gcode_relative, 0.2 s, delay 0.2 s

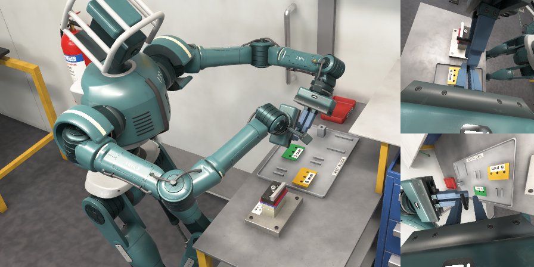R 503 161 204, 6 71 -70, -6 -70 -71, 26. L 508 188 188, -19 -68 -70, -98 18 10, 6. Base. Camera 936 -938 1117, -46 65 -60, 86 49 -12

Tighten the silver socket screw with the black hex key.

T1 G91 G1 X0.0 Y0.0 Z0.0 A0.0 B0.0 C0.0 S0.3
T2 G91 G1 X0.0 Y0.0 Z0.0 A0.0 B0.0 C0.0 S0.0
